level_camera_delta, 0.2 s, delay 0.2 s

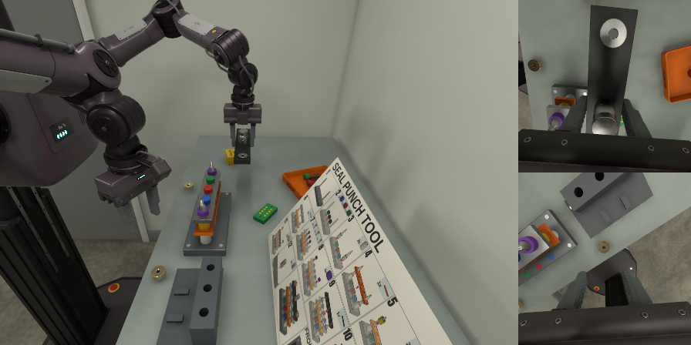R -224 365 397, -1 100 0, -46 -1 -89, 51. L -40 360 753, 0 100 0, 100 0 3, 48. Base. Camera 1401, 2 53 85, 100 -3 0

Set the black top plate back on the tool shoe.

R500500499500500500500 L461494423500501500490 B500500500
